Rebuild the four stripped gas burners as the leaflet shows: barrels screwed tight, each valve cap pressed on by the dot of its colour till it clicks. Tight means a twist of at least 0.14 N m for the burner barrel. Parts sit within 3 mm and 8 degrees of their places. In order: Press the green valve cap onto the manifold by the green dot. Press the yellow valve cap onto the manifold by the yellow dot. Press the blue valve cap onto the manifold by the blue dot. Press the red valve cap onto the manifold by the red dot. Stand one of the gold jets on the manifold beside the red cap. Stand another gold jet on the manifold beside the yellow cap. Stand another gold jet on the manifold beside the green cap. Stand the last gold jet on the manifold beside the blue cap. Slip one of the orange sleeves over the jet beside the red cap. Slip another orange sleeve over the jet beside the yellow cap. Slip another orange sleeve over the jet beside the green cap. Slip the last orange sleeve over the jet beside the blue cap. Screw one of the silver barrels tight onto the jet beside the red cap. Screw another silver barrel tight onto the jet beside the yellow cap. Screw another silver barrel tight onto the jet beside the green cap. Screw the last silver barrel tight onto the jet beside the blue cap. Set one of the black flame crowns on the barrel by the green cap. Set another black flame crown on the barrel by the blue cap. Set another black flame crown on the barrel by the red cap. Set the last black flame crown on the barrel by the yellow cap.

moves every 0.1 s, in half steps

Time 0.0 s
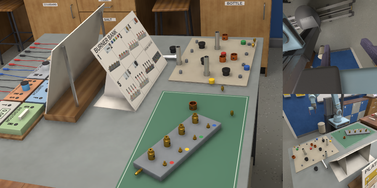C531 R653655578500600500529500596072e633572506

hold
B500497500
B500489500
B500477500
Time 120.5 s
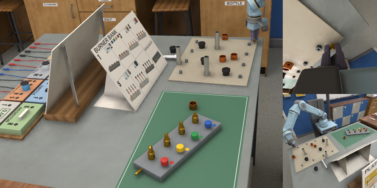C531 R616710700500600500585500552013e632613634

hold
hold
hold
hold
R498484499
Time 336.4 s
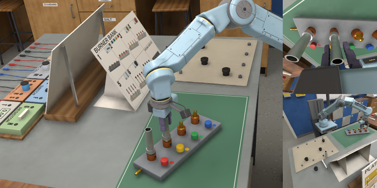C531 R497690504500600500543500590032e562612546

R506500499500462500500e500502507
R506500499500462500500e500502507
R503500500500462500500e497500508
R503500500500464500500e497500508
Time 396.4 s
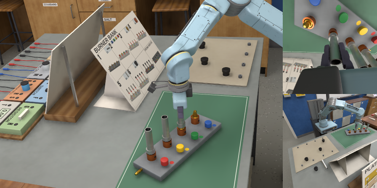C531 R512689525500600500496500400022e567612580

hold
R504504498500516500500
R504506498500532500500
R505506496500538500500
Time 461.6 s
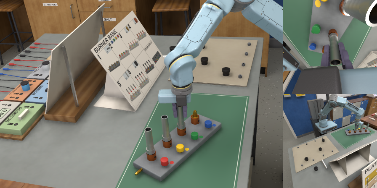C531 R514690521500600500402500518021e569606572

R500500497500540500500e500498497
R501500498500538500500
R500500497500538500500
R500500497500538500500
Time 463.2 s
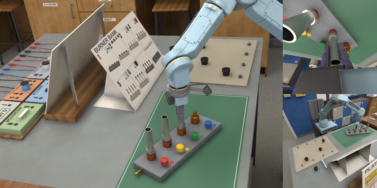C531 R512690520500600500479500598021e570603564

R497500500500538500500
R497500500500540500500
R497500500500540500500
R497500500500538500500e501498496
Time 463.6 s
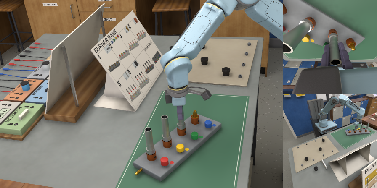C531 R511690520500600500509500600021e570602562

R499500502500538500500e500498497
R499500502500538500500e502496494
R499500502500538500500e501496491
R499502502500538500500e501498491
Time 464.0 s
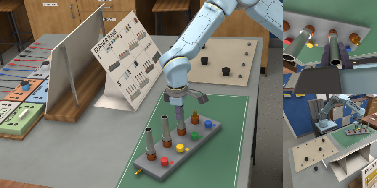C531 R511690520500600500537500593021e570602561

R499502502500538500500e501498491
R499502502500538500500
R499502502500538500500
R499502502500538500500
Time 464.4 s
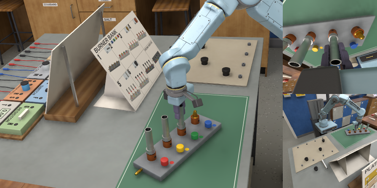C531 R510690521500600500562500578021e571601559

R500502503500538500500
R500502503500538500500
R500502503500538500500
R500502503500538500500
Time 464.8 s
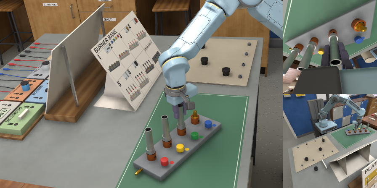C531 R509690521500600500582500557021e572600557

R500502503500538500500
R500502503500538500500e501498496
R500500503500538500500e502498497
R500500503500538500500e503498492
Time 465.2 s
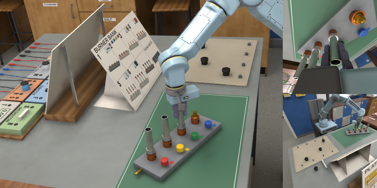C531 R509690522500600500595500530021e572599555

R502500501500538500500e504496491
R502500501500538500500
R502500501500538500500
R502500501500536500500
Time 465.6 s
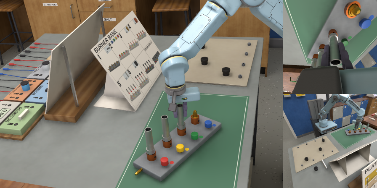C531 R509690523500600500600500502021e573598553

R502500501500538500500
R503500502500538500500
R503500502500538500500
R503500502500538500500
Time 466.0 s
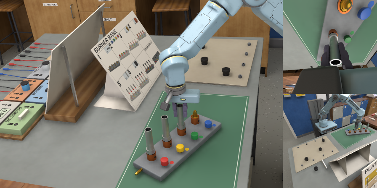C531 R509690523500600500596500474021e574597551

R503500502500540500500
R503500502500540500500
R503500502500540500500e503498495
R503500502500536500500e502498497
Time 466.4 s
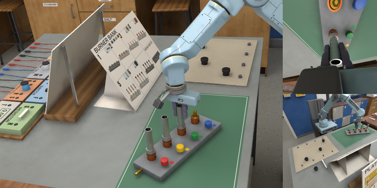C531 R510690524500600500587500450022e575597549

R504500501500524500500
hold
hold
R503500500500514500500
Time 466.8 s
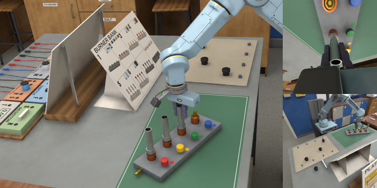C531 R510690524500600500579500439022e575596549

R504500501500524500500
R504500501500528500500
R504500501500526500500
R503500500501516498500
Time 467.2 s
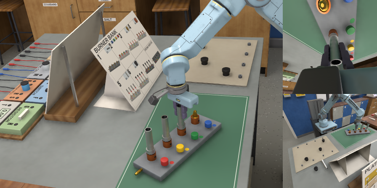C531 R510690525500600500568500426022e576596547

hold
hold
R501500498500500500514
hold
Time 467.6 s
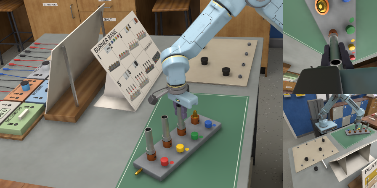C531 R511690525500600500564500423022e576596547

hold
hold
hold
R500498500
R498494503
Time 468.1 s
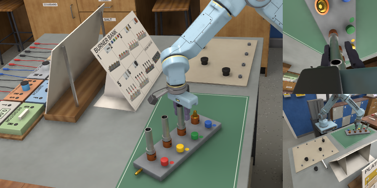C531 R510690525500600500564500423036e576596547

R498480503
R499464502
R499450502
R499442502
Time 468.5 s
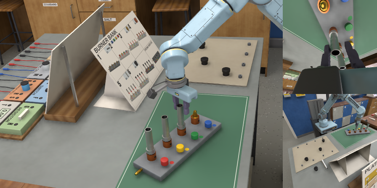C531 R510683525500600500564500423036e578593547

R500448500
R500458500
R500478500
hold
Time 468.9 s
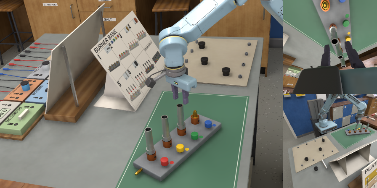C531 R510674525500600500564500423036e582591547

R500500500
hold
hold
B500493500
B500481500
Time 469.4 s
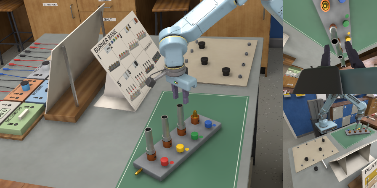C531 R510674526500600500564500423036e582591548

B500466500
B500455499
B500447499
B500443500
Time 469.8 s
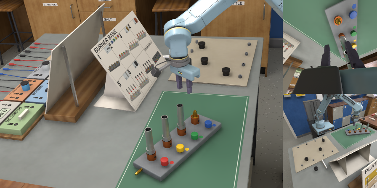C531 R516674544500600500564500423036e587591565

B500442500
B500445499
B500453499
B500463500
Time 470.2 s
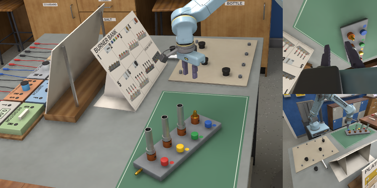C531 R523674567500600500564500423036e594591589

B500475500
B500489500
hold
hold
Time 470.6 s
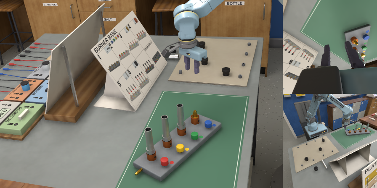C531 R525674574500600500564500423036e596591595

R501502516500504500500 B500499500
R500504537500508500500
R503504554500512500500
R503508561500516500500
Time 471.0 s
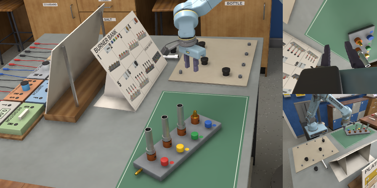C531 R525675581500600500560500420036e597590598

R504510577500520500500
R504510591500522500500
R505508597500524500500
R503508603500524500500
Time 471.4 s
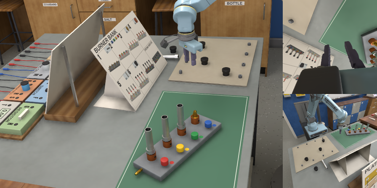C531 R526677597500600500548500412036e599589604

R503510603500524500500e500504544
R502512604500526500500e498508548
R500512603500526500500
R501512602500524500500
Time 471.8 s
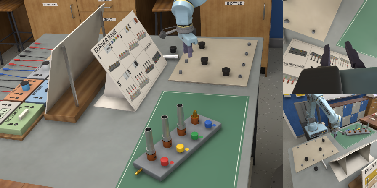C531 R526679622500600500528500404036e598591614

R501512602500524500500
R502510604500524500500
R501510602500524500500
R503512606500526500500
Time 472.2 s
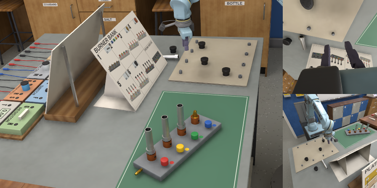C531 R527681642500600500512499401036e596594623

R503512606502524501500e491524550
R502510604502524501503e490530552
R494516599500526500503e482540549
R481526592501526498503e471554548
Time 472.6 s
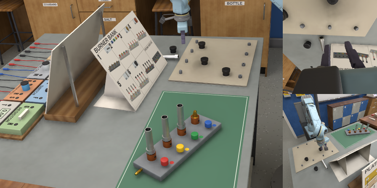C531 R527684668500600500490500401036e593601634

R460538580500522497503
R445548564501516496503
R442552547501514496496
R446548531500512497500
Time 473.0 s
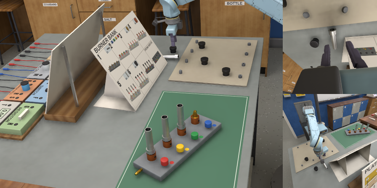C531 R516694682503600499476500403037e582621643

R460546521500506497500
R473548510
R488536503
R494524501
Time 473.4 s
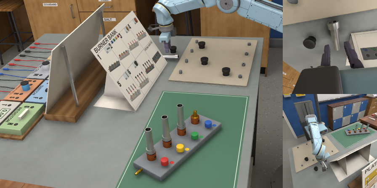C531 R510703685505600499473500404034e577635645

R497512500
R498504499
hold
R500500500
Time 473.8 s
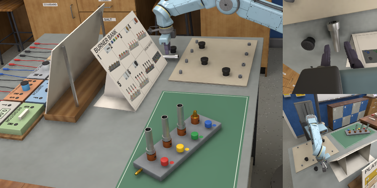C531 R510705685505600499473500404034e576636645

hold
hold
R502500501
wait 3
R502506497500500500496
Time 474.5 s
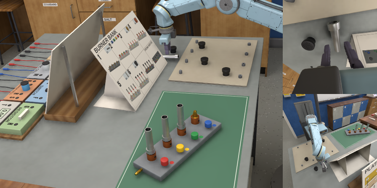C531 R510705685504600499473500404034e576636645

R503514495
R502520494
R501524496
R502524497
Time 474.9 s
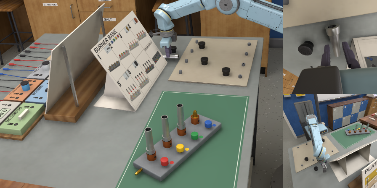C531 R511710684505600499473500404030e576636645

R501520498
R500518500
R500514497
R501508498
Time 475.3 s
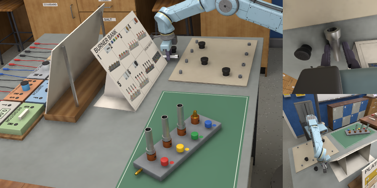C531 R511713684505600499473500404030e576637645

hold
hold
R500500500500500500482
hold
hold
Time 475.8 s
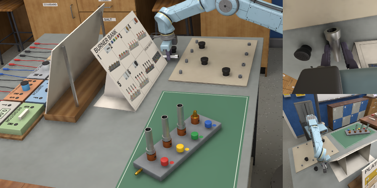C531 R511713684504600499473500404023e576637645

hold
hold
hold
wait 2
R503488500
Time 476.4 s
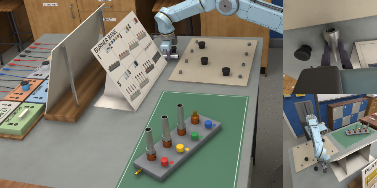C531 R511713684504600499473500404020e576637645

R503474500
R506458499
R508448499
R515438493
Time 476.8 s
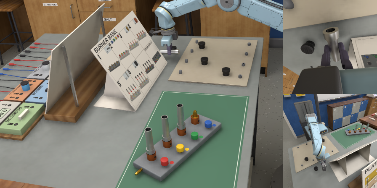C531 R512705684504600499473500404020e577631644

R518432486499500502500
R523430472499496509500e540416485
R529436459498494516500e556400481
R534444448499494519500e563400474
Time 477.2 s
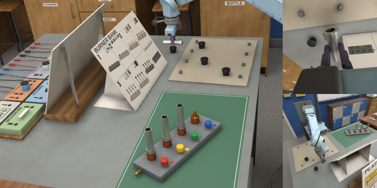C531 R517691678498600498476498403020e586614641

R534450438498492520500
R532460432497492522500
R525470427497492525500
R512482420497490528500
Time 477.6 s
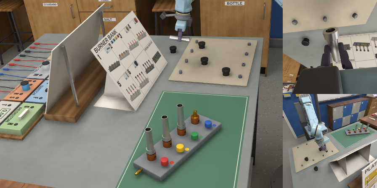C531 R524682663481598496482493402020e600596634

R502490418496490529500
R498496417495490528500
R496500416497490528500
R497498414497490528500
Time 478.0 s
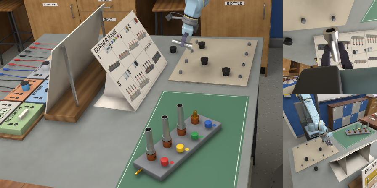C531 R524681645461592492492488401020e608588629

R498498410496488529500
R498496413496490529500
R498496413496490529500
R496494413496488529500
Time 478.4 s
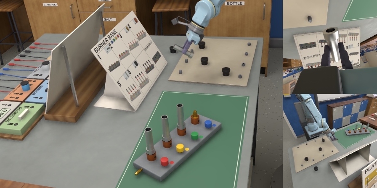C531 R523681625442581486503485401020e614585632

R493494417496488529500
R493496414496490529500e495526548
R496496413496490529500
R496494409496490529500
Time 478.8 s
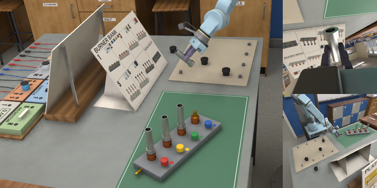C531 R522680606428566480514485402020e613590641

R497494414496490529500
R498494413496488529500
R500494417496488529500
R500496414498490530500e444552514
